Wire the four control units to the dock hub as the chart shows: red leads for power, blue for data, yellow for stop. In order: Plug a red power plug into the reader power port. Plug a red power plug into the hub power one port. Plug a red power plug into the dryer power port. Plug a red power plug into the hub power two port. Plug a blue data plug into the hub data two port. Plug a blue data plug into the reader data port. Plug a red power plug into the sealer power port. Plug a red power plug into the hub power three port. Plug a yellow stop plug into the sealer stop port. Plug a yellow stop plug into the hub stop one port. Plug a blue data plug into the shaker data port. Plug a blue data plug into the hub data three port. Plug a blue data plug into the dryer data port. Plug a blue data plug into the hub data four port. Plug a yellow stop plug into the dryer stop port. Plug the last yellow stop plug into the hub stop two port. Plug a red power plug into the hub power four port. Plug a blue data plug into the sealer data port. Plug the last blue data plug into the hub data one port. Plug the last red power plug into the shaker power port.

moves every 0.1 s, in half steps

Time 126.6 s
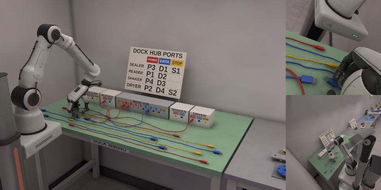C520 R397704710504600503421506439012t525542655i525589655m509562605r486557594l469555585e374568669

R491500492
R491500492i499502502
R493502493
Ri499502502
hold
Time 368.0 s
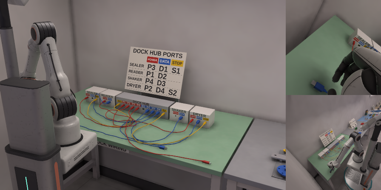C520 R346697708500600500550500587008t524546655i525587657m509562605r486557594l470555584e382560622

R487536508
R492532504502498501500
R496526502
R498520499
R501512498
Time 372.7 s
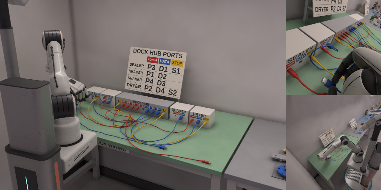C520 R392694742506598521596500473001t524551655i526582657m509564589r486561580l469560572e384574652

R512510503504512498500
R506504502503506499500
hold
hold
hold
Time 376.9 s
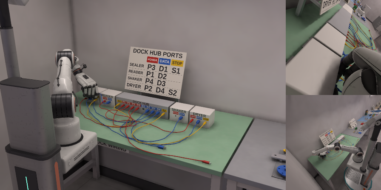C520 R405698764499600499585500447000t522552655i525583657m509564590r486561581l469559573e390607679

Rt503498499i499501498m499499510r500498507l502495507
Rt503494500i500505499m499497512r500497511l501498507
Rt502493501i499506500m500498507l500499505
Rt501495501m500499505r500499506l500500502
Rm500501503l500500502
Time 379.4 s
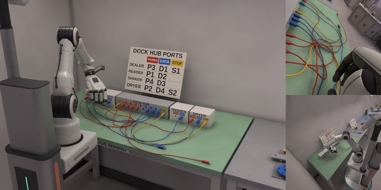C520 R433687708500600500555500416008t524546655i525588657m509561605r486557594l470556585e404569647

R574496415496524499500
R572496414496526499500
R572498414497526498500
R574498415495526497500
R574498415495526497500
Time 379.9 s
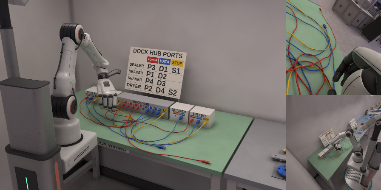C520 R452687685500600498534498406008t524546655i525588657m509561605r486557594l470556585e412563636

R574498415497526498500
R574498415497524498500
R574498415497524498500
R572498414497526498500
R574498415497526498500
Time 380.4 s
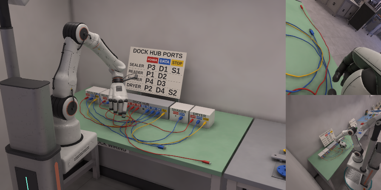C520 R469687665499600497514498401008t524546655i525588657m509561605r486557594l470556585e419561628

R574498415495524497500
R574500415495524497500
R574500415497526498500
R574498415497526498500
R573498417496524499500
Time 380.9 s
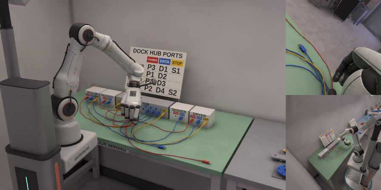C520 R489687642499600496490496401008t524546655i525588657m509561605r486557594l470556585e427561622

R573500417496524499500
R572502418497524498500
R568508420497524498500
R562518426497524498500
R554528438497524498500
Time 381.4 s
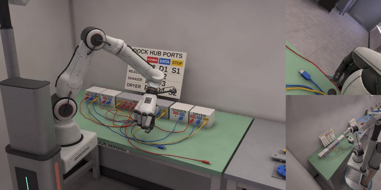C520 R507689621497600495468495405008t524546655i525588657m509561605r486557594l470556585e441566619

R547536447497522498500
R534532460497516498500
R521522473497510498500
R509512487
R503504495499502497500
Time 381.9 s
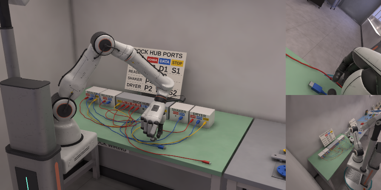C520 R516696611497600494455493411008t524546655i525588657m509561605r486557594l470556585e451572618

hold
hold
hold
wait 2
R496498502
hold
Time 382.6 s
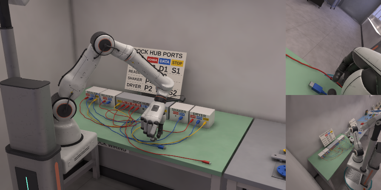C520 R516696611497600494455493411008t524546655i525588657m509561605r486557594l470556585e451571618

hold
hold
R501504498
R505510496
R512518493
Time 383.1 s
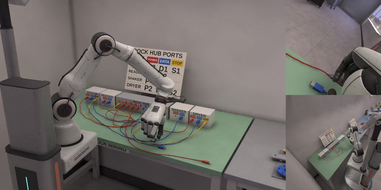C520 R516697611497600494455493411008t524546655i525588657m509561605r486557594l470556585e452572618

R514524493
R514530493
R512528493
R506524494
R502518497
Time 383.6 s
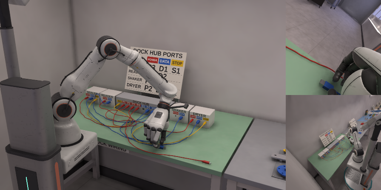C520 R520705610497600494455493411008t524546655i525588657m509561605r486557594l470556585e457577619

R498512499
R498506499
hold
hold
hold
Rt500505500i501495500
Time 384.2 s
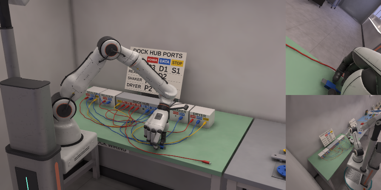C520 R520706609497600494455493411008t524546655i525588657m509561605r486557594l470556585e458577619

hold
Ri500495500
Rt500503500i500495500
Rt501502498i501495498
Rt502511493i503487492m500500496r500501496l500500497
Rt503520489i504480487r500500496l501500496
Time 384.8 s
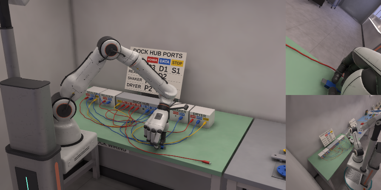C520 R520706609497600494455493411000t525550654i526582656m509562604r486557593l470556584e458577619

Rt503523488i504479487m500500495r500500496l501501496
Rt503524488i503478487m500500495r500500496l501501496
Ri502477486r500500496
Rt504524487m500500496r500501496l500501497
Rm500500496r500501496l500501497
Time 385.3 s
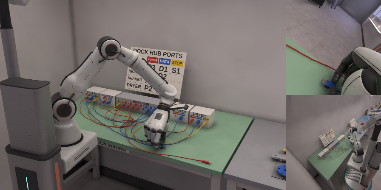C520 R520706609497600494455493411000t524551655i526582657m509562596r486557586l470557578e458577619

hold
R497496501m500500496r499501496l500501497
R497494501
R498484503500498500500m500501497r499501497l500501497
R497472505500494500500
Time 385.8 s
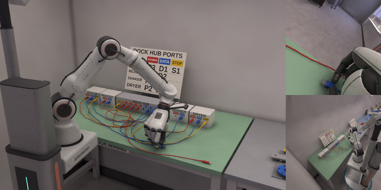C520 R520706610497600494455493411000t524551655i527582657m509562591r486559581l469559574e457577619

R492456512499486497500m500502498r500502499
R488442518499478494500
R484434528499470494500
R481436535499466494500
R476448546499466494500
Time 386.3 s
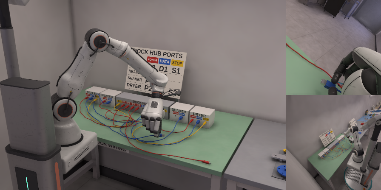C520 R517690616503600494477494403001t524551655i527582657m509564589r486560580l469559572e443567618

R471464560500464493500
R466480571500464493500
R461492580502466494500
R461498582503464495500
R462500585503464495500
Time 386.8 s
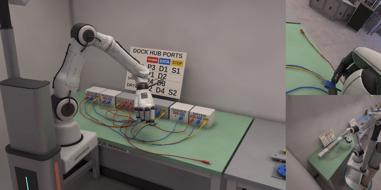C520 R509685636511599496510495401001t524551655i527582657m509564589r486560580l469559572e428561620

R462498585503464495500
R461500582506464494500
R461500582506464494500
R463498584505464496500
R463498584507464497500
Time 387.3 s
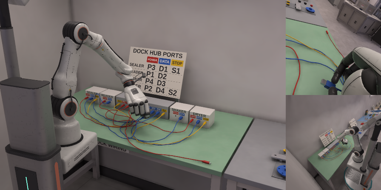C520 R499685659517599503543496410001t524551655i527582657m509564589r486560580l469559572e420559622

R463500584508464496500
R464502579508462496500
R466508576508462498500
R471516568508464498500
R475528558508464498500
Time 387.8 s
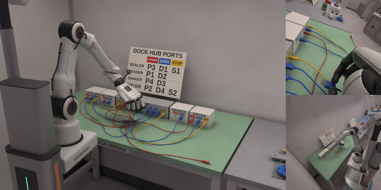C520 R490686680518598513568497427001t524551655i527582657m509564589r486560580l469559572e415559623

R479534549508466498500
R483534539508468498500
R487528530507474500500
R492520519504484501500t505525486i504477486
R496510509504492501500
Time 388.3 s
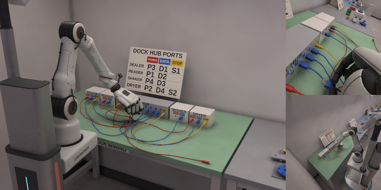C520 R485695692514596523586499449001t524551655i526582657m509564589r486560580l469559572e415560626

R499504502503496499500
hold
hold
hold
hold
hold
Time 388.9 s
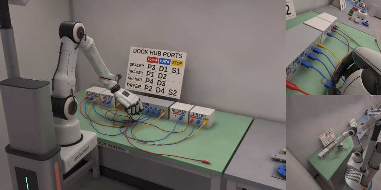C520 R484696693514596524587500451001t525550655i526581657m509564589r486560580l469559572e415560626

R502498497
hold
hold
hold
R506500506496500502500
R510500514489498505500
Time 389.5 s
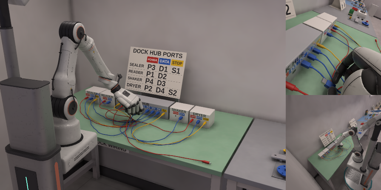C520 R485696693513596523587500451001t525550655i526581657m509564589r486560580l469559572e415560627

R517502528480498508500
R521502541474496509500
R523504544472496510500
R523504542473498511500
R519504537483498508500
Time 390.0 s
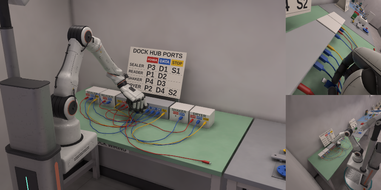C520 R490697702504600500588497453001t525550655i526581657m509564589r486560580l469559572e422567641

R516502530491498503500
R513500521
R510498517
R508498513
R508498513
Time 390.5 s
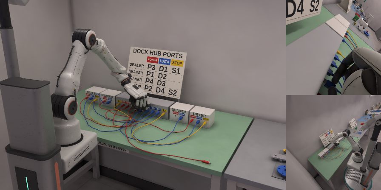C520 R493697707502600496589496454001t525550655i526581657m509564589r486560580l469559572e425572647

R507498512
R507498512
R507498512501502498500
R507498514
R506498516499504497500
